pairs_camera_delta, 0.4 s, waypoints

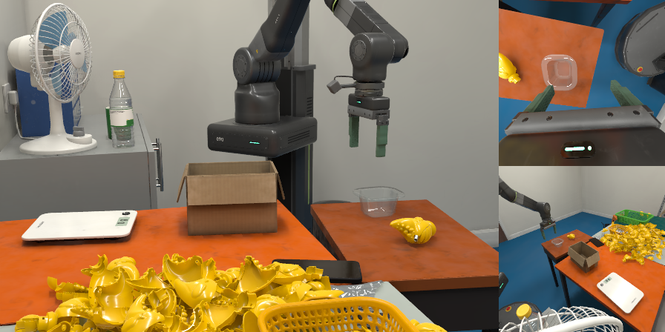R 276 -45 1375, 1 97 23, -34 -22 92, 110. Camera 425, -2 -97 -23

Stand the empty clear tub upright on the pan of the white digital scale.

position x=+17 y=+72 z=-45 rotation rx=-0.3 ry=+4.5 rz=+0.7
